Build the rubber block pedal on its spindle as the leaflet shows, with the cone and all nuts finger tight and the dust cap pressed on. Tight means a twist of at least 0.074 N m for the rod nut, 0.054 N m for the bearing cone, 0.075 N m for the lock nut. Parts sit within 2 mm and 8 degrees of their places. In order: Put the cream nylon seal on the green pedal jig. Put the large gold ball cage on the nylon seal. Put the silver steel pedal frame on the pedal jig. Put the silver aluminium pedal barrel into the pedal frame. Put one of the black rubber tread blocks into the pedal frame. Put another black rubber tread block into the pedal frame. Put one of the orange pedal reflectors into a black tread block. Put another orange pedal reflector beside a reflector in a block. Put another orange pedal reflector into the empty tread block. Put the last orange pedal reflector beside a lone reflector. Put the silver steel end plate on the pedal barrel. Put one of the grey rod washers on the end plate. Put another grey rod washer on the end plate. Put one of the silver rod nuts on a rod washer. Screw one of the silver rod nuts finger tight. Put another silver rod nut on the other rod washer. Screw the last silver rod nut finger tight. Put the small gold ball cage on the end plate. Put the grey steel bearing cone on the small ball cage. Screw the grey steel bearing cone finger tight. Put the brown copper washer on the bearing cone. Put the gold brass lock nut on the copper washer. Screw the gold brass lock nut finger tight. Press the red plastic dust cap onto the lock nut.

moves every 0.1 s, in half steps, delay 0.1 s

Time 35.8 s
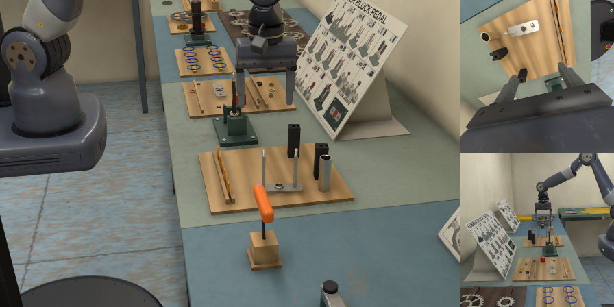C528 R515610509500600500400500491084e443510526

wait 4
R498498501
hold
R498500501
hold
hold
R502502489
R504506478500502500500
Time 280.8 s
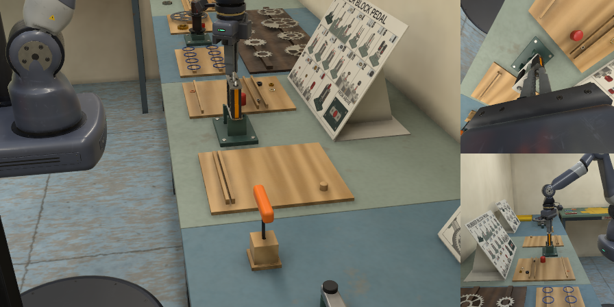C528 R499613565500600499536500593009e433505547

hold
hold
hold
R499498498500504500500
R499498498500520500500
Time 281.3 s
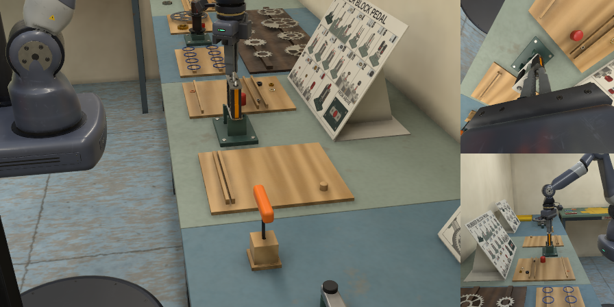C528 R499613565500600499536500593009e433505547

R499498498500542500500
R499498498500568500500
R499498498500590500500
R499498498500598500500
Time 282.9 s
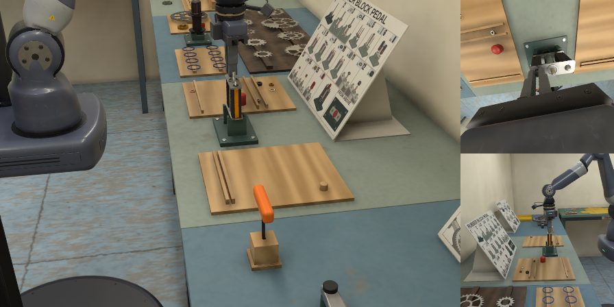C528 R498614565500600500524500403009e433505547

R499498498500508500500
hold
hold
R499498498500520500500
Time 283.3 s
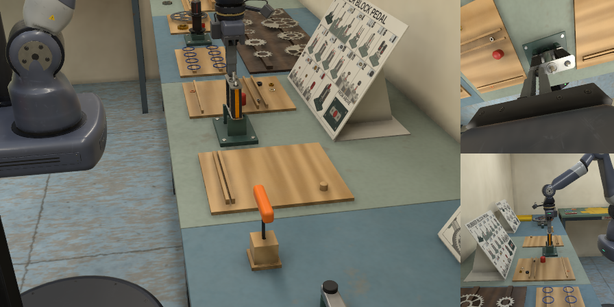C528 R498614565500600500516500401009e433504547

R500498500500544500500
R497498499500568500500
R497498499500588500500
R497498499500596500500
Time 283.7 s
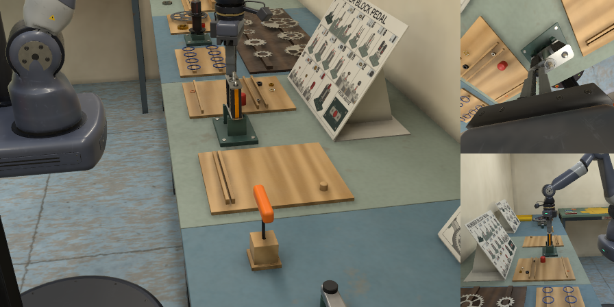C528 R498614565500600500476500403009e433505547

R499498498500598500500
R499498498500598500500
R501498497500598500500
R501498497500598500500
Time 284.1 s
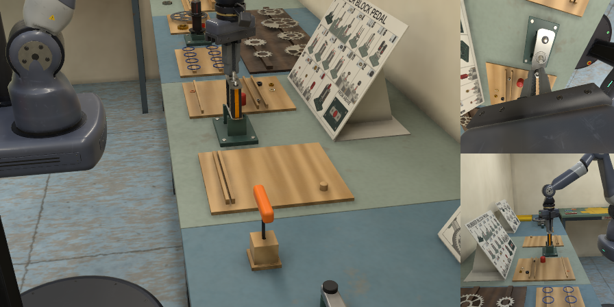C528 R498614565500600500416500445009e433505547

R499498498500598500500
R497498499500598500500
R497498499500598500500
R499498498500598500500
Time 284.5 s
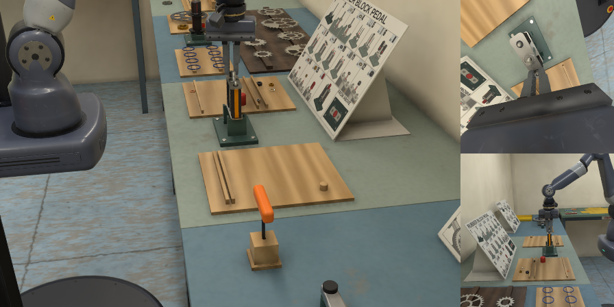C528 R499614565500600500400500507009e433505547

R499498498500594500500
R499498498499576498500
R499496498499556498500
R499496498500530500500
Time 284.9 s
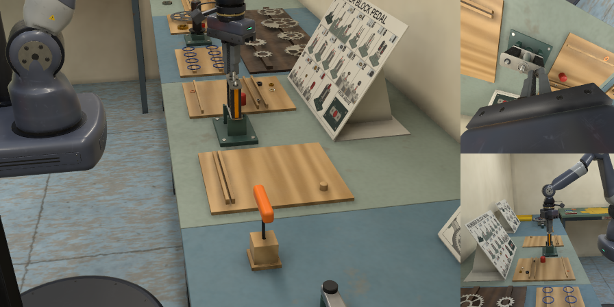C528 R498614565500600500430500572009e433505547

hold
hold
hold
hold
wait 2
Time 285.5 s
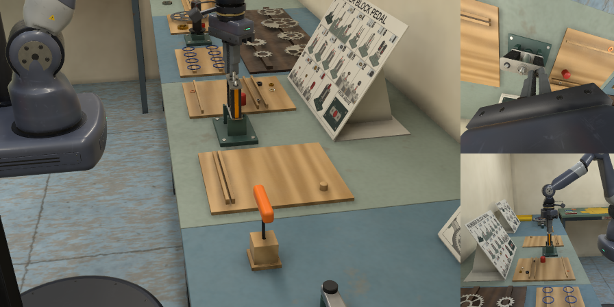C528 R499614565500600500437500577009e433505547

hold
R500496500
R500496500500500500508
hold
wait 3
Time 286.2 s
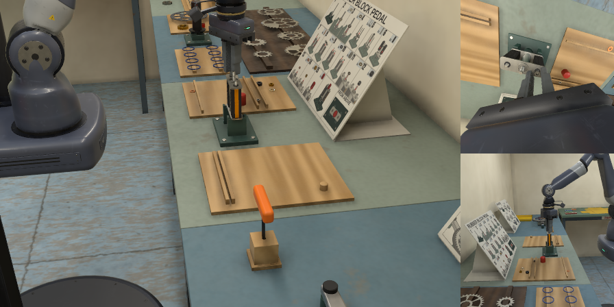C528 R499613565500600500437500577017e433505547

hold
R499500498500496500500
R499500498500478500500
R499500498500454500500
R497498499500428500500
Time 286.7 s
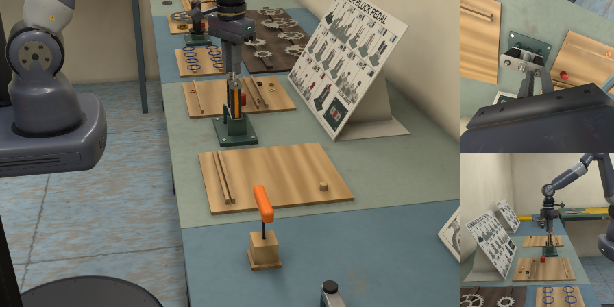C528 R499613565500600500428500569017e433505547

R496498498500404500500
R498500497500396500500
R499500498500394500500
R500500500500394500500
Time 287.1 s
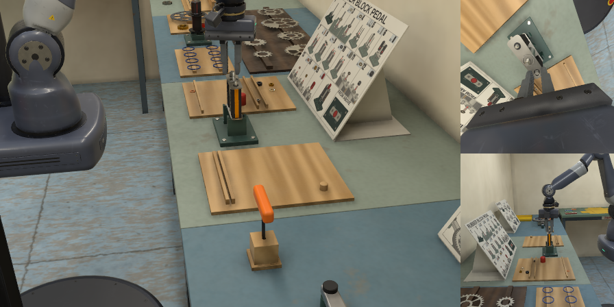C528 R498613565500600500401500515017e433505547

R500498500500394500500
R499498498500396500500
R497498499500394500500
R497500499501394502500
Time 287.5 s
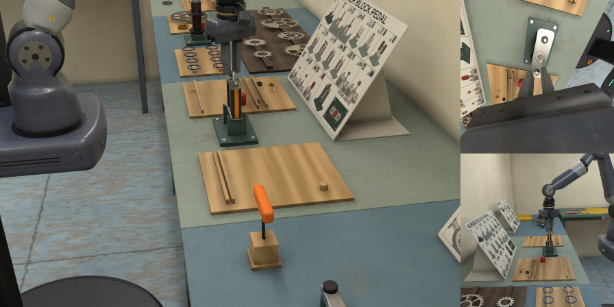C528 R499613565500600500427500431017e433505547

R497500499501396502500
R499498498500396500500
R500498500500394500500
R500498500500394500500
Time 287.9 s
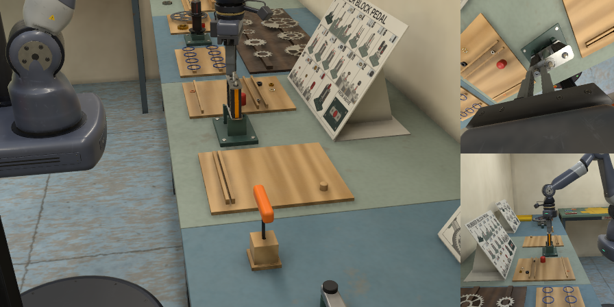C528 R498613565500600500499500400017e433504547

R499500498500394500500
R499500498500394500500
R499500498500396500500
R499498498500394500500
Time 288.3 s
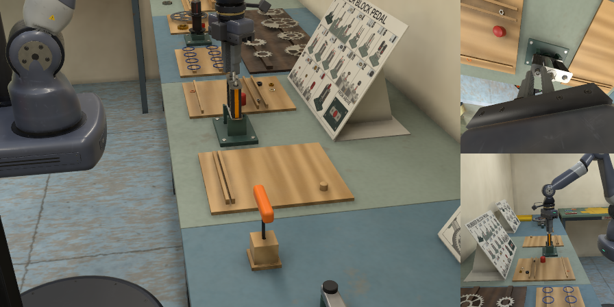C528 R499613565500600500572500430017e433505547

R498498497500396500500
R499500498500394500500
R499500498500394500500
R497498499500396500500
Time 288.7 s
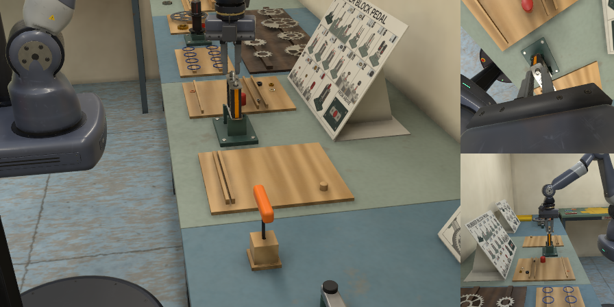C528 R498613565500600500600500503017e433505547

R497498499500396500500
R500500500500394500500
R500500500500398500500
R499498498500416500500
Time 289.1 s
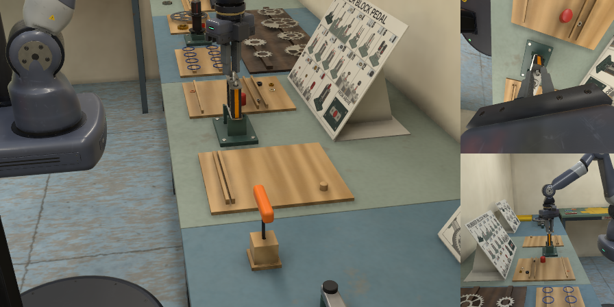C528 R498613565500600500574500567017e433505547

R498498497500440500500
R499500498500468500500
hold
hold
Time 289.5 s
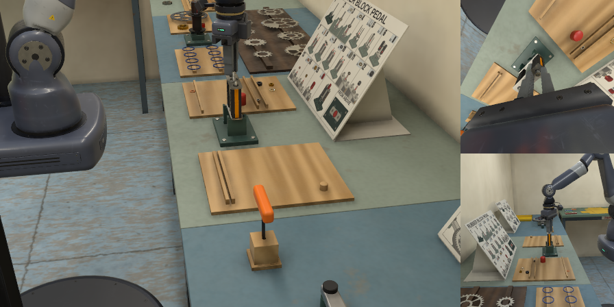C528 R498613565500600499535501594017e433504547

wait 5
R499500498
hold
hold
hold
R497500499500500500496
hold
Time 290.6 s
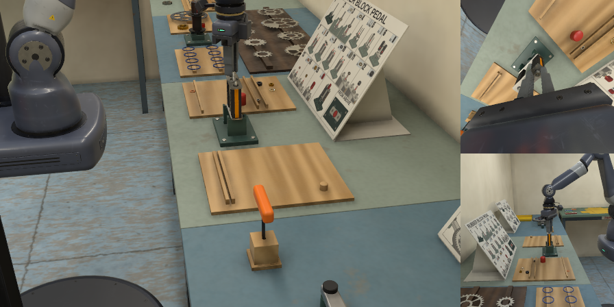C528 R498614565500600499536501593017e433505547

R499498498502500499496
R499498498502500499496
hold
R499498498500500500497
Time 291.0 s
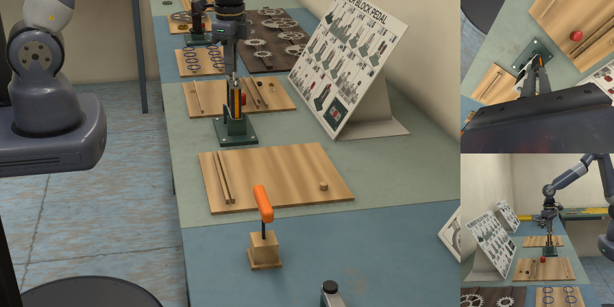C528 R498614565500600500536500593009e433504547

hold
hold
hold
hold
R499498498500510500500
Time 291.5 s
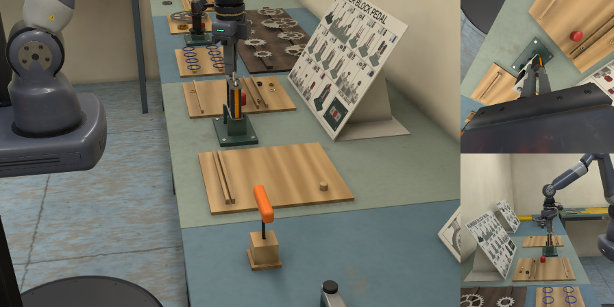C528 R498614565500600500536500593009e432504547

R499498498500528500500
R499498498500552500500
R499498498500574500500
R501498497500588500500
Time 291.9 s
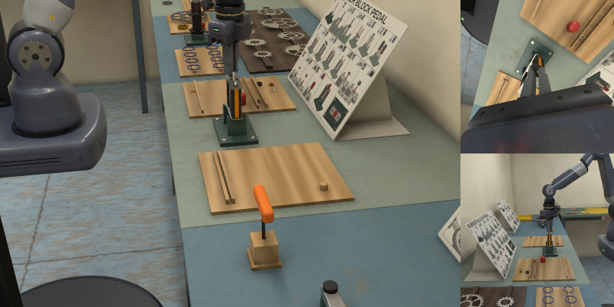C528 R498614565500600500555500584009e433504547

R501498497500592500500
R501498497500592500500
R499500498500590500500
R498500497500592500500
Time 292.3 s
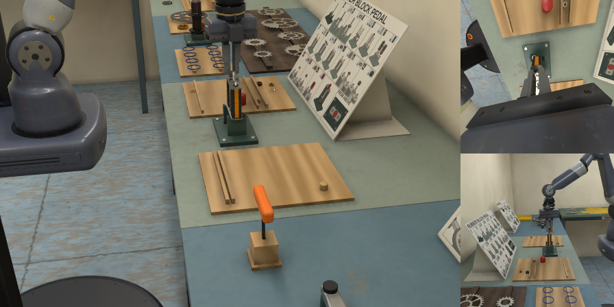C528 R499613565500600500598500522009e433504547

R498498497498590501500
R498498497498580501500
R499498498500564500500
R499498498500540500500
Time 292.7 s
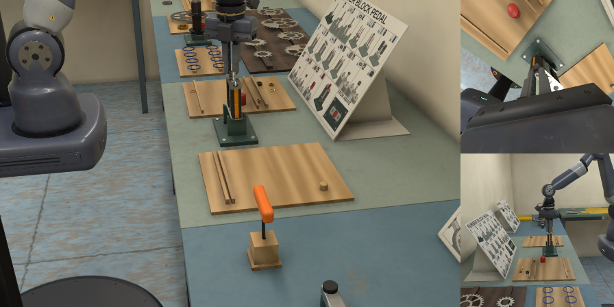C528 R499613565500600500591500460009e433505547

R499498498500516500500
hold
hold
R499498498500518500500
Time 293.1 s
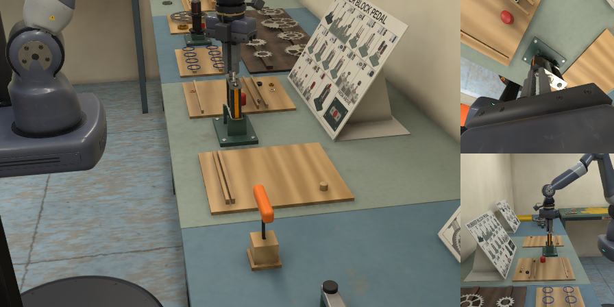C528 R499613565500600500586500449009e433505547

R499498498500542500500
R499498498500564500500
R499498498500582500500
R499498498500590500500
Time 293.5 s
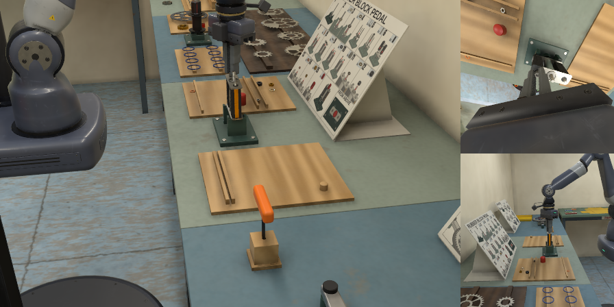C528 R499613565500600500561500421009e433505547

R497498499500592500500
R497498499500590500500
R499498498500590500500
R499498498500592500500
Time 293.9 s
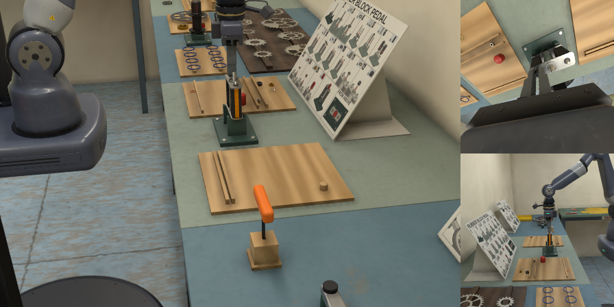C528 R499614565500600500496500400009e433505547

R499498498500588500500
R499498498500572500500
R499498498500552500500
R499498498499528498500
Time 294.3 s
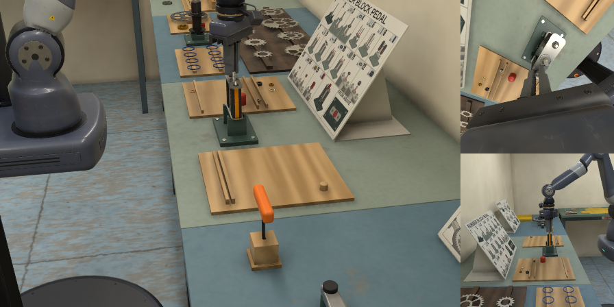C528 R499614565500600500441500420009e433505547

hold
R497498499500500500500
hold
hold
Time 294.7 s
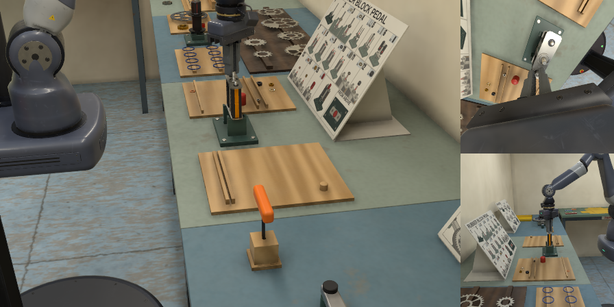C528 R499614565500600500435500424009e433505547

R499498498500520500500
R499498498500542500500
R499500498500564500500
R498500501500582500500
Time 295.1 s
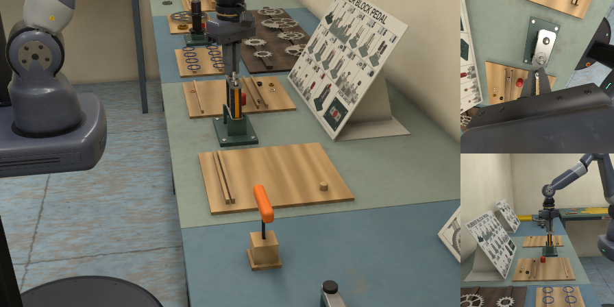C528 R499614564500600500420500440009e433505547

R498500501500590500500
R498498501500590500500
R499498498500590500500
R497498499500592500500
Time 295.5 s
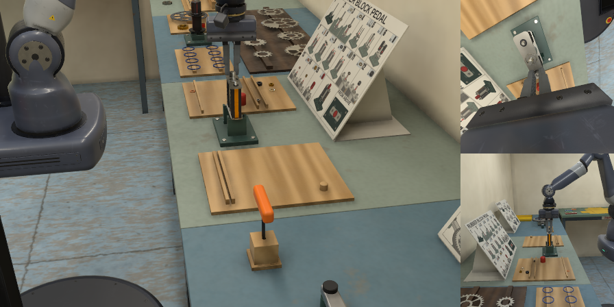C528 R499614565500600500400500504009e433505547

R499498498500592500500
R500498500502588499500
R500498500502572499500
R500498500500552500500
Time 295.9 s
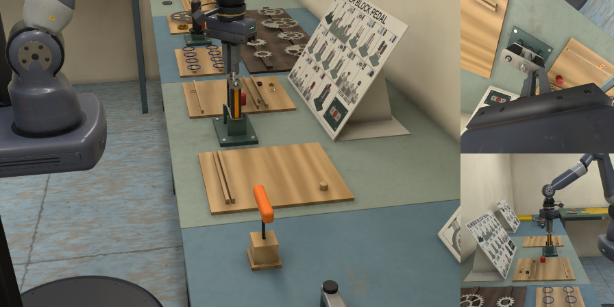C528 R499614565500600500420500559009e433505547

R499498498500528500505
R499498498500510500500
hold
hold
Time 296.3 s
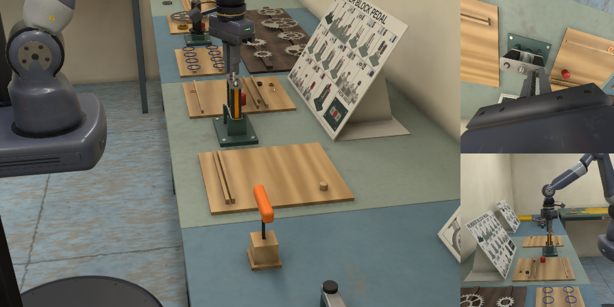C528 R499614565500600500437500577010e433505547

hold
hold
R499498498499500498515
R499498498499500498508
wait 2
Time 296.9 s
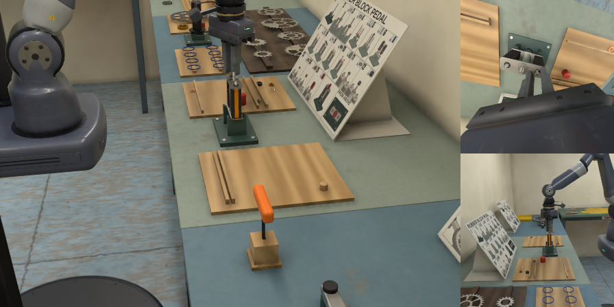C528 R499614565500600500437500577018e433505547

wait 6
R499492498
R501484497
R499476498
R497470499500496500500
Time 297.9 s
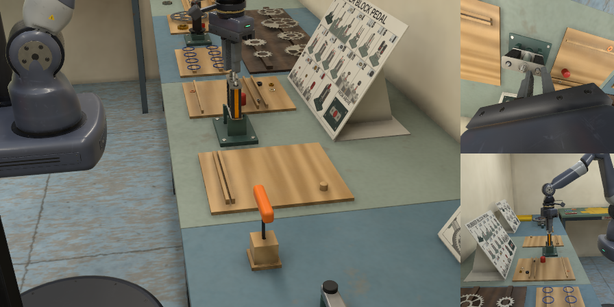C528 R499611565500600500437500577018e432504547

R501472504500486500500
R504482509502478499500
R506490513501472497500
R506494513501468497500
